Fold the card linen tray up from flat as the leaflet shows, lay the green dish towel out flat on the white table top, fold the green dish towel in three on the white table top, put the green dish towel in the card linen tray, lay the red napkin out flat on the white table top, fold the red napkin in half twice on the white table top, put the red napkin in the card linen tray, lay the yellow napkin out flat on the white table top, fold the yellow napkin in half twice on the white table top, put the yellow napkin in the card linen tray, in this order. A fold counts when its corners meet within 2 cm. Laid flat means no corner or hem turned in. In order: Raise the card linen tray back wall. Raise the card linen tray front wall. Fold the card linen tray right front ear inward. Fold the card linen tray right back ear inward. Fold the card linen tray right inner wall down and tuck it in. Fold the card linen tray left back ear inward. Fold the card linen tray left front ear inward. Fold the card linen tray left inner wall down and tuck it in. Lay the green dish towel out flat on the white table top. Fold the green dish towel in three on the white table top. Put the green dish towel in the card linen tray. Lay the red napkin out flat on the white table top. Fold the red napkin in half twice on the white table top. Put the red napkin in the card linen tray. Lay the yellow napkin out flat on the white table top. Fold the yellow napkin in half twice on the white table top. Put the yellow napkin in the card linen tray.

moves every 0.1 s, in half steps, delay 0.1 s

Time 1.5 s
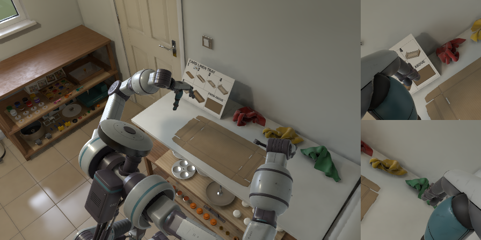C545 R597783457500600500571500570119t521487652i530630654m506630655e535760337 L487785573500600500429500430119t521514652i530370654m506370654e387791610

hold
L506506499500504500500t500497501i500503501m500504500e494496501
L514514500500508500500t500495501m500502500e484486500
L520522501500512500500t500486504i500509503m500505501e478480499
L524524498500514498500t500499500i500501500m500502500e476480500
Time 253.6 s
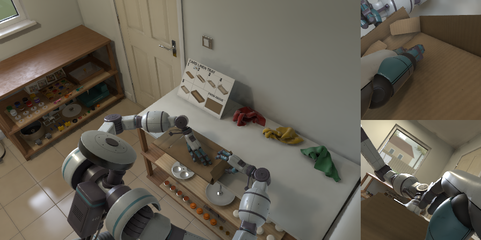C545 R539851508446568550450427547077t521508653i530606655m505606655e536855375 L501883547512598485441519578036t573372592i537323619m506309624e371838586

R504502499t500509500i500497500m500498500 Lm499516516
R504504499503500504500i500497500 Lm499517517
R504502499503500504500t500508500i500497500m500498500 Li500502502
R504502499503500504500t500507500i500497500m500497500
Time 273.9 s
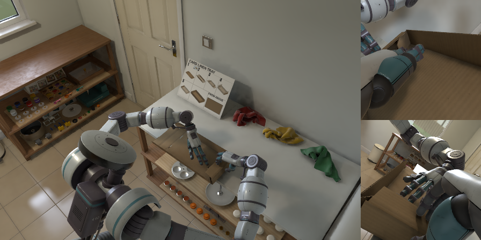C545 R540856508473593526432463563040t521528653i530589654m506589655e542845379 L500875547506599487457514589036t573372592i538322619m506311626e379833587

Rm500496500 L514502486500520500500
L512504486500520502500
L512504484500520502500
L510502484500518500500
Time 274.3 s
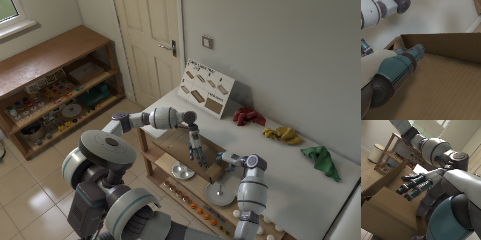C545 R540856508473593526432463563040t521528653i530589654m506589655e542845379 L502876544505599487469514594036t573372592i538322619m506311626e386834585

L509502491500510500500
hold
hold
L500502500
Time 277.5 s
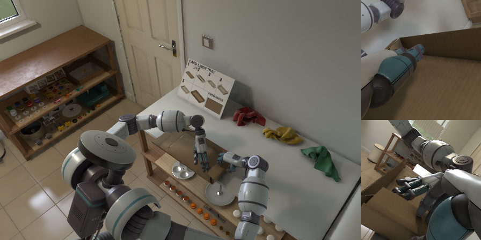C545 R542856506473593526432463563037t521528653i529587654m506584653e542844378 L510877536504599486477515596036t573372592i538322619m512310626e397835582

Rm500504502 L499504504m492500500
Rm500505502 Lm492500500
Rm500505502 Lm496500500
Rm500506502 L500500500500498502500
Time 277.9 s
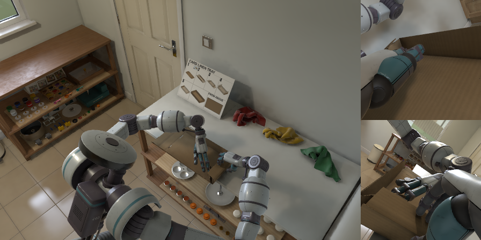C545 R542855507473593526432462563039t521528653i530589655m506585654e542844378 L510877536504599486479515597036t573372592i538322619m507311626e396836582

hold
Ri499499500m500507502 L500502502
L491500507500500502500
Rm500506501 L478498515501500504500
Rm500505501 L472494516
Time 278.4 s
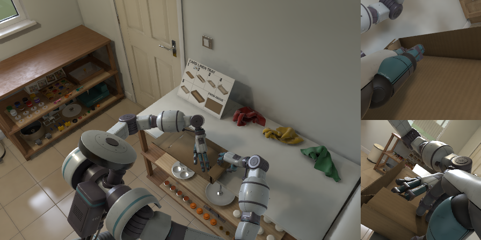C545 R542855507473593526432462563040t521528653i530589655m506588655e542844378 L509877537504599486479514597036t573372592i538322619m505311626e396835582

L470490513m502500500
Rm500502500 L467482509500496502500
Ri501500499m500501500 L463474510500490502500m503500500e456484517
Rm500499500 L462468506500486500500e448480518
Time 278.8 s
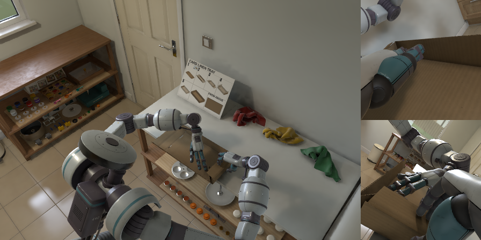C545 R542856507473593526432462563042t521528653i529589655m506592655e542844378 L503875539502599487478514597036t573372592i538322619m505311626e390834584

Rm500499500 L462464500500484500500
Rm500498500 L466466489498484500500
R500504500i500500501 L470472478498482500500
Rm500498500 L470478464500480500500
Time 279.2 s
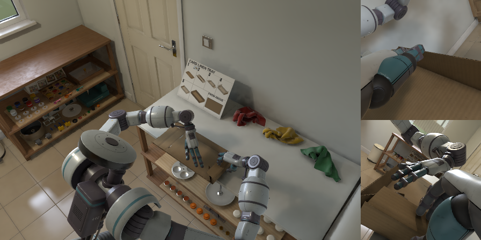C545 R542856507473593526432462563042t521528653i530588654m506591655e542844378 L495867539504599487467513594036t573372592i538322619m506311626e380831587

L468480452500478500500
Rm500497500 L469484444498478500500e459490508
L471490442498480500500
Ri499500500m500497500 L473496441498482500500
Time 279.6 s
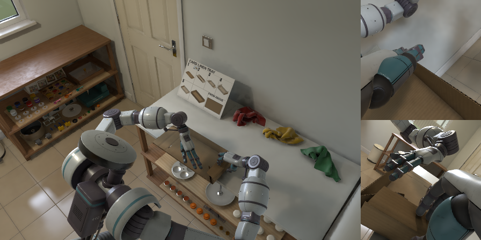C545 R542856507473593526432462563041t521528653i530588655m506590655e542844378 L489863530505599488453513588036t573372592i538322619m506311626e371829589

Rm500497499 L477502439498484498500
Rm500497499 L477508441500486498500
Rm500497499 L479512444500488500500
L489514455498488500500
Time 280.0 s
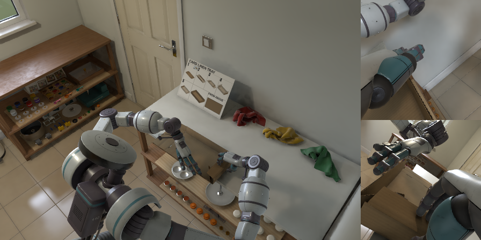C545 R542856507473593526432462563040t521528653i529588655m506588654e542844378 L484863518507599489443513581036t573372592i538322619m507311626e365829589

Ri500500499m500501500 L497516468498490500500e498504498
L505518479500494498500
L508522487500496498500
Ri501499500 L509530491
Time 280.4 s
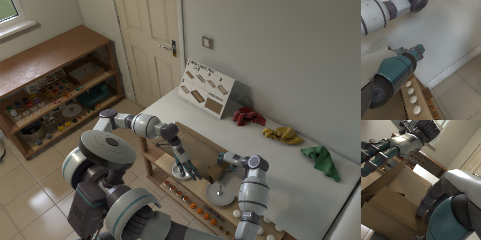C545 R542856507473593526432462563040t521528653i529589654m506587654e542844378 L482866510508599490437513577036t573372592i538322619m507311626e365830589

Rm500502501 L507532493
L505524495
hold
Rm500502501
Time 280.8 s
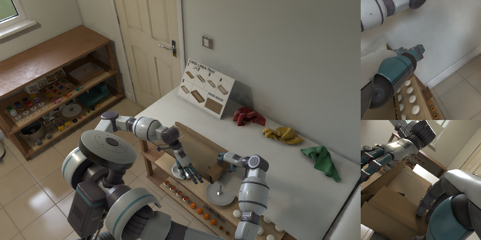C545 R542856507473593526432462563040t521528653i530589654m506588654e542844378 L484872509508599489437513576036t573372592i538322619m507311626e366834588

hold
Ri500499501
Rm500502502
hold
Ri500498500m500502501 L500498500
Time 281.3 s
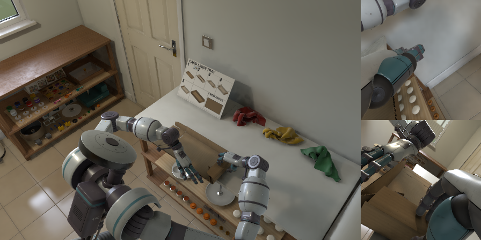C545 R542856507473593526432462563041t521528653i530589655m506589655e542844378 L484872509508599489437514576036t573372592i538322619m507311626e366834588

hold
hold
hold
L503500504
Ri499499499m500502500 L505500507
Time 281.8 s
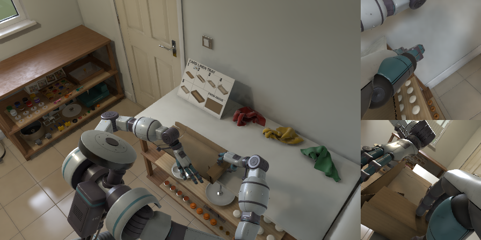C545 R542856507473593526432462563040t521528653i530588655m506589655e542844378 L484872509508599489437514576036t573372592i538322619m507311626e366834588

L508500511
L510500511
L510500513
L512500512
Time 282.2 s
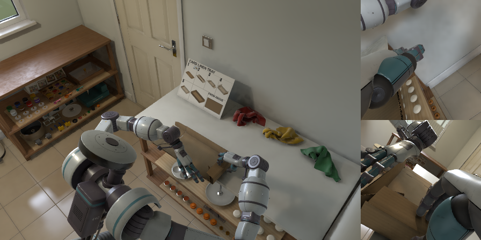C545 R542856507473593526432462563041t521528653i529588654m506589654e542844378 L486872511508599489437514576036t573372592i538322619m507311626e367834588

L512502512
L512502510
Ri501500500m500501501 L512502512m497500500
Rm500500501 L512500512
